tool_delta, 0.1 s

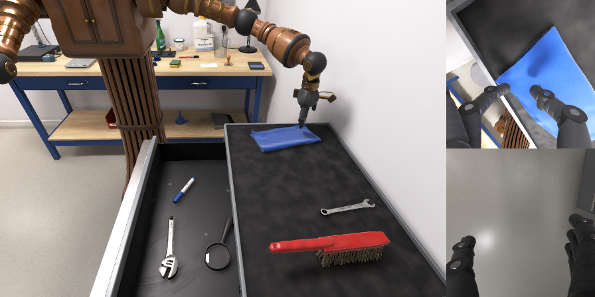R -685 392 394, 0 100 0, 100 0 6, 126, tips 0 -75 145, 23 74 147, 0 74 147, -23 74 147. L 332 499 791, 7 100 0, -46 3 -89, 27, tips 0 22 145, 23 -102 130, 0 -22 147, -23 -99 133. Camera 708, 1 63 77, 100 -2 0

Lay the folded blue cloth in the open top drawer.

R500499500 L484524482499494514504t500503500i500499500m500498499r500495496
